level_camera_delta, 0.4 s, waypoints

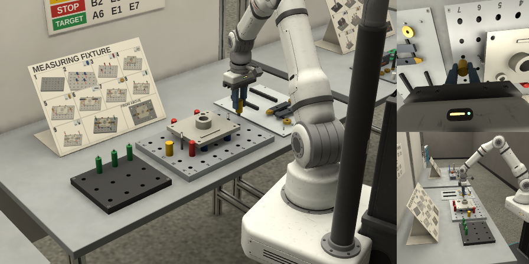R 133 849 1743, 0 100 -1, -75 0 -66, 23. Camera 949, 0 48 88, 100 0 0

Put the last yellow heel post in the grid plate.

R500525500500500501477
